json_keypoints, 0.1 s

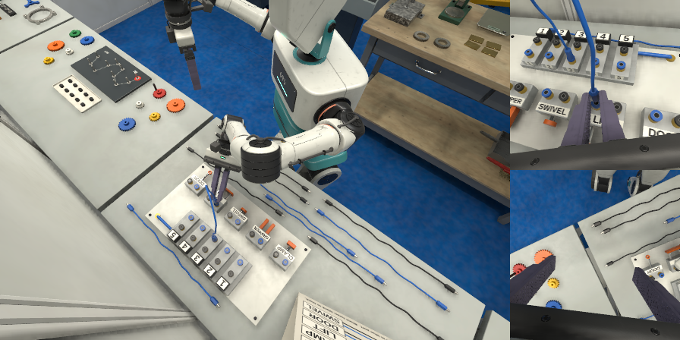R 419 -137 1176, 0 0 -100, 0 100 0, 128. L 451 223 937, 43 57 -71, 80 -60 0, 14. Base. Camera 430 606 1767, -15 -47 -87, -96 29 0
{"right": {"points": [418.8, -136.7, 1295.9, 418.7, -210.7, 1175.9, 418.8, -62.7, 1176.0]}, "left": {"points": [400.0, 154.9, 1021.3, 465.2, 212.3, 936.7, 437.6, 233.1, 936.6]}, "base": [0.0, 0.0, 0.000]}

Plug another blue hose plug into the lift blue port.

{"right": {"points": [418.6, -136.6, 1296.0, 418.6, -210.6, 1176.0, 418.6, -62.6, 1176.1]}, "left": {"points": [399.8, 155.1, 1021.7, 459.3, 216.7, 937.0, 443.0, 229.0, 937.0]}, "base": [-0.2, 0.0, 0.000]}
